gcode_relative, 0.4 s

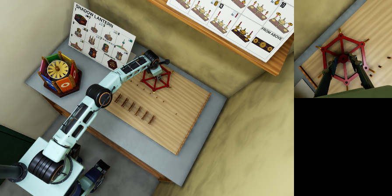R 799 -126 53, 26 -16 -95, -50 -86 0, 46. Base. Camera 156 -275 1321, 34 9 -93, 53 -84 12

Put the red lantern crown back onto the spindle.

G91 G1 X-0.1 Y-0.3 Z-8.8
